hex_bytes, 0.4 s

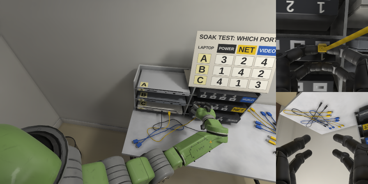R 665 405 121, 53 66 53, -71 0 70, 45, tips 18 -30 146, 18 31 146, -18 31 146, -18 -31 147. L 381 556 512, 15 29 94, -99 1 16, 10, tips 20 13 129, 18 -13 129, -18 -5 129, -18 5 129. Base. Head 25 41. Camera 1516, 0 66 75, 100 0 0

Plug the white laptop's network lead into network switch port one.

8017FF7FC800800800A54800800800800800800800800800800800800800800800800800800E548098EA8868066C48CC8006E78D28009218D5800800800800800
